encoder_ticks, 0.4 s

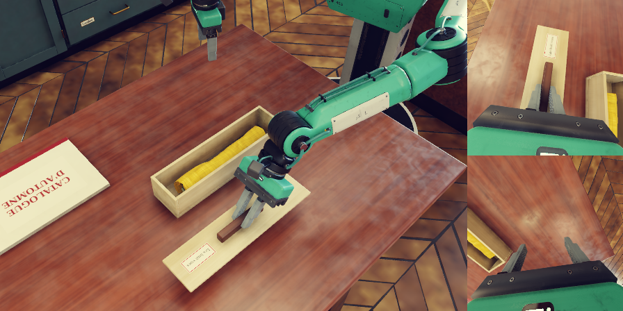R joints 109 46 -100 102 -77 91 -89, 584 -237 162, -1 0 -100, -60 -80 0, 79. L joints 95 9 -110 40 95 -48 23, 920 106 80, 56 -12 -82, -21 -98 0, 17. Torso joints 456. Camera 1382 396 922, -53 -36 -76, -57 82 1
3285,2573,905,3203,1173,3079,1037,79,3128,2149,794,2505,3131,1504,2306,17,456

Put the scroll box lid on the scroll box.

3284,2573,905,3203,1173,3079,1037,79,3174,2167,788,2594,3104,1479,2383,0,456
